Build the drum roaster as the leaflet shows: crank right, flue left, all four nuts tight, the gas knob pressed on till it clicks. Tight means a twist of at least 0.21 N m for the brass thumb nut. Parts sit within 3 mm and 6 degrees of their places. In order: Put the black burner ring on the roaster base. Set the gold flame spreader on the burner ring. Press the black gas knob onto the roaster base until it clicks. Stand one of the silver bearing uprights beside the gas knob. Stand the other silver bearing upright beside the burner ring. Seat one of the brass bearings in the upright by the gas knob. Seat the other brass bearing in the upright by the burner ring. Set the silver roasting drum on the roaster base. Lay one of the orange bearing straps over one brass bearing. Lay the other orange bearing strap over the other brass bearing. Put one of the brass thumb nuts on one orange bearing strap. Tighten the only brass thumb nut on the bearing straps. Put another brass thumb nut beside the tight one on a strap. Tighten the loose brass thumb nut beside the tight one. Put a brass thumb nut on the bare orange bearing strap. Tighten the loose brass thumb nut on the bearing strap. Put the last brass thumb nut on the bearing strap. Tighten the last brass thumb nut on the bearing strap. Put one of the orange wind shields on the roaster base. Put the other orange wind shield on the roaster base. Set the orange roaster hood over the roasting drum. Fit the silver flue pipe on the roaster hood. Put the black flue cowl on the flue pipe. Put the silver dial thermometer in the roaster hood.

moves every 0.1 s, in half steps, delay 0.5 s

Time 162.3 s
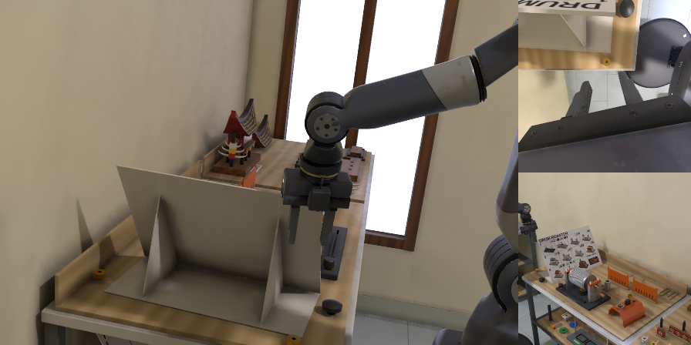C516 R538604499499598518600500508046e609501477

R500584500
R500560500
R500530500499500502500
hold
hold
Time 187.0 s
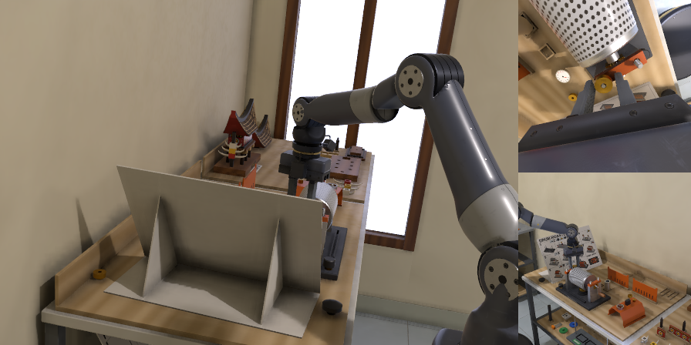C516 R540616590500600500597500475034e586526526

R503500500500396500500
R501498498500396500500
R501498498500398500500
R500498500500396500500
R500500500500396500500
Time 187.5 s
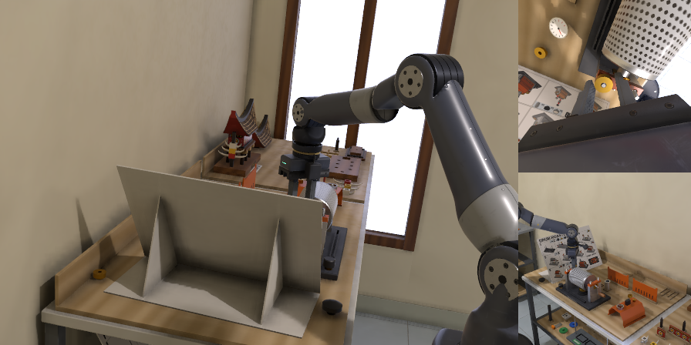C516 R540616590500600500575500566034e586526526

R501500498501396498500
R501498498500396500500
R501498498500396500500
R501500498500396500500
R500500497500396500500
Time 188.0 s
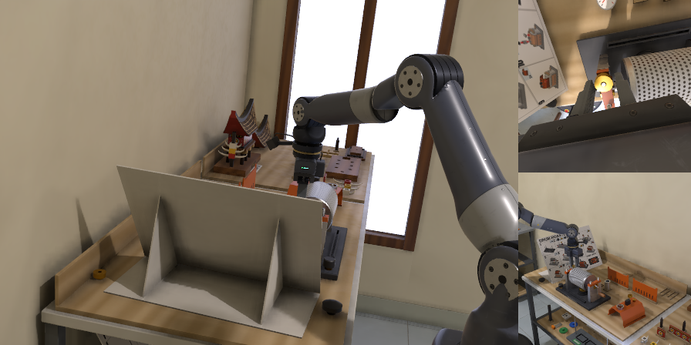C516 R540616591500600499487501599034e586526527

R501498498500396500500
R503498500500404500487
R503498500500442500500
hold
hold
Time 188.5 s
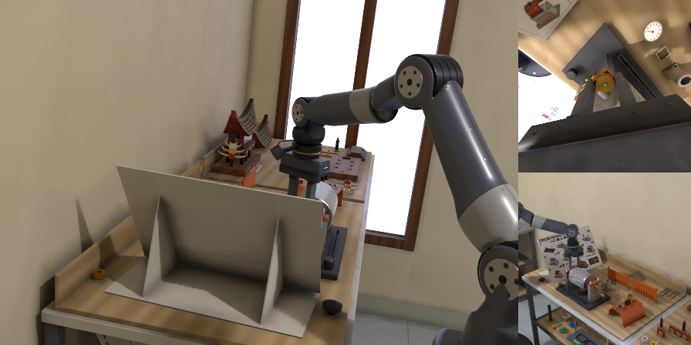C516 R540616591501600500410501543034e585526526

hold
R504498498500502500494
hold
hold
R504498498500516500500
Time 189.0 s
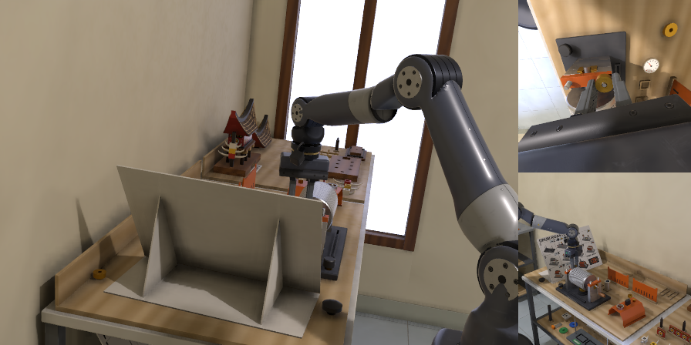C516 R539616591501600500400501499026e585526526

R506498499500530500500
R506498499500536500500
R506498499500536500500
R506498499500536500500
R506498499500542500500
R504498501500566500500
R504498501500592500500
R503498500500604500500
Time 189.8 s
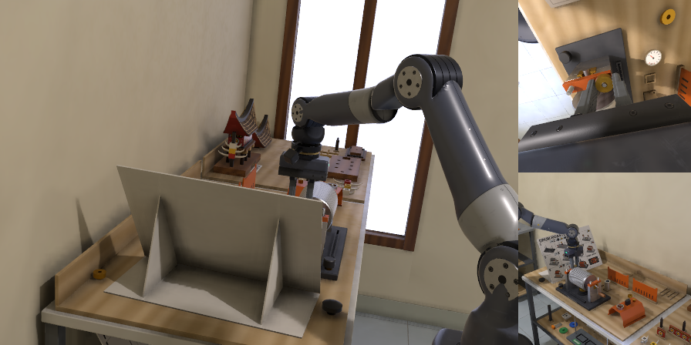C516 R539616591500600500402500521026e585526526

R503498500500604500500
R503498500500606500500
R503498500500606500500
R503498500500608500500
R503498500500604500500
